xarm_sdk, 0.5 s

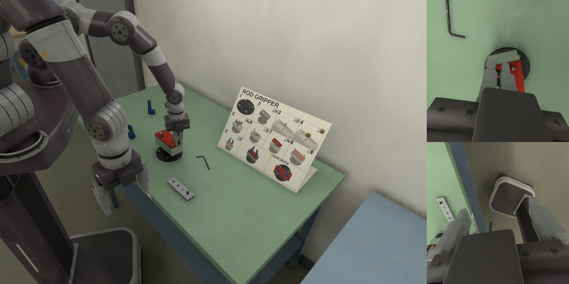R 308 -339 1086, 0 0 -100, -84 -54 0, 94. L 485 87 906, 0 0 -100, -100 -7 0, 9. Base. Camera 401 -806 1602, 20 76 -62, 97 -23 3
right.set_servo_cartesian([307.6, -339.0, 1085.6, 179.9, 0.2, -57.2])
right.set_gripper_position(850)
left.set_servo_cartesian([485.2, 87.4, 905.6, -180.0, 0.1, -85.7])
left.set_gripper_position(77)
base.move(0.0, 0.0, 0.0)

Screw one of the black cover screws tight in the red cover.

right.set_servo_cartesian([307.7, -339.0, 1085.5, 180.0, 0.2, -57.2])
left.set_servo_cartesian([483.9, 87.9, 905.7, -180.0, 0.1, -91.1])
left.set_gripper_position(168)
